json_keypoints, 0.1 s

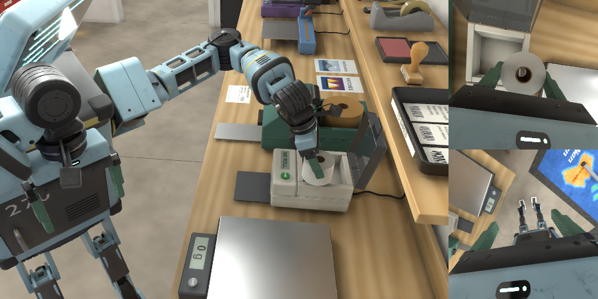R 365 12 1287, 0 0 -100, 0 -100 0, 110. L 388 599 1075, 32 28 -91, 65 -76 0, 78. Camera 853 -75 1753, -62 48 -63, 62 79 -1
{"right": {"points": [365.4, 11.6, 1406.9, 365.3, 76.6, 1286.9, 365.4, -53.4, 1286.9]}, "left": {"points": [349.8, 566.1, 1183.9, 420.5, 562.2, 1075.2, 356.1, 636.6, 1075.2]}}

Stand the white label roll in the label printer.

{"right": {"points": [365.2, 11.6, 1406.9, 365.2, 76.6, 1286.9, 365.3, -53.4, 1286.9]}, "left": {"points": [332.7, 610.7, 1183.9, 400.3, 613.9, 1075.2, 338.6, 678.1, 1075.2]}}
